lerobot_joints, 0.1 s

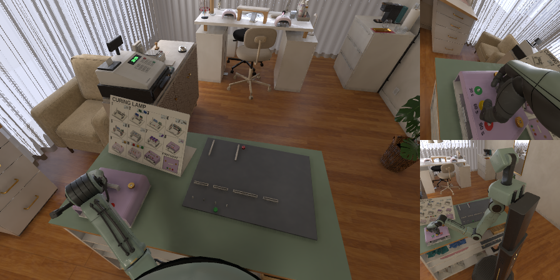R joints -37 17 107 -9 -85 11, 563 343 102, 5 1 -100, 91 40 5, 23, tips 22 27 129, 22 86 130, 8 52 90, -13 48 80. Torso joints 664. Base. Camera 110 -13 815, 69 -11 -72, -16 -99 0
{"j1.pos": -36.8, "j2.pos": 16.6, "j3.pos": 106.9, "j4.pos": -8.9, "j5.pos": -84.8, "j6.pos": 10.6, "grip.pos": 20, "thumb_x.pos": 22.0, "thumb_y.pos": 26.6, "thumb_z.pos": 129.2, "index_x.pos": 22.3, "index_y.pos": 85.5, "index_z.pos": 130.5, "middle_x.pos": 7.8, "middle_y.pos": 52.2, "middle_z.pos": 89.6, "ring_x.pos": -13.4, "ring_y.pos": 48.5, "ring_z.pos": 79.8, "t1.pos": 663.9, "forward.pos": 0.0, "left.pos": 0.0, "turn_left.pos": 0.0}

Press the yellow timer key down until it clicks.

{"j1.pos": -36.7, "j2.pos": 17.2, "j3.pos": 108.0, "j4.pos": -8.9, "j5.pos": -86.3, "j6.pos": 10.2, "grip.pos": 20, "thumb_x.pos": 22.1, "thumb_y.pos": 26.3, "thumb_z.pos": 129.5, "index_x.pos": 22.2, "index_y.pos": 85.6, "index_z.pos": 130.4, "middle_x.pos": 7.8, "middle_y.pos": 52.3, "middle_z.pos": 89.7, "ring_x.pos": -13.3, "ring_y.pos": 48.5, "ring_z.pos": 79.9, "t1.pos": 664.0, "forward.pos": 0.1, "left.pos": 0.0, "turn_left.pos": 0.0}
